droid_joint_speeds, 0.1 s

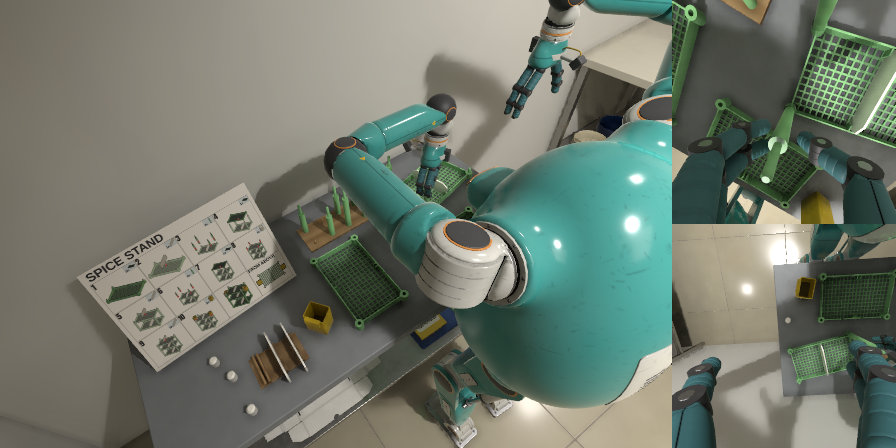R joints 83 91 -44 129 117 -102 -27, 301 -281 339, 0 0 -100, 0 100 0, 126, tips 0 -75 146, 12 74 147, -12 74 147. L joints 92 21 -78 89 -92 92 24, 382 -40 126, -6 12 -99, 46 -88 -14, 27, tips 0 22 145, 12 -22 147, -12 -22 147. Torso joints 486. Base. Camera -174 498 883, 60 -26 -76, -52 -85 -12

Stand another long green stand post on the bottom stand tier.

[-0.01, 0.00, 0.00, 0.00, 0.00, 0.00, 0.00, 0.00, 0.000, 0.010, 0.000, 0.000, -0.010, 0.000, 0.000, -0.010, 0.000, 0.08, 0.04, 0.07, 0.03, 0.09, 0.08, 0.01, 0.79, 0.000, 0.000, 0.000, 0.000, 0.000, 0.000, 0.000, 0.000, 0.000, 0.001, 0.000, 0.000, 0.00]
